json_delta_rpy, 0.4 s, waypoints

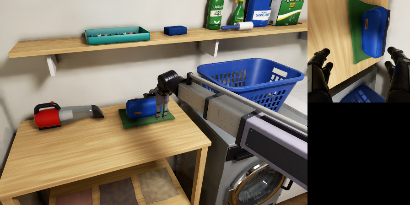R 904 167 177, 58 -1 -81, 81 -2 58, 126, tips 18 -71 147, 18 71 147, -18 70 147, -18 -71 147. Camera 4 501 734, 82 -29 -49, -33 -94 0

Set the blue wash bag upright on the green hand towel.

{"arm": {"position": {"x": -11.0, "y": -0.2, "z": 1.0}, "rotation": {"roll": 0.1, "pitch": -0.2, "yaw": 0.0}, "thumb": {"thumb_x": 0.0, "thumb_y": -0.2, "thumb_z": -0.6}}}
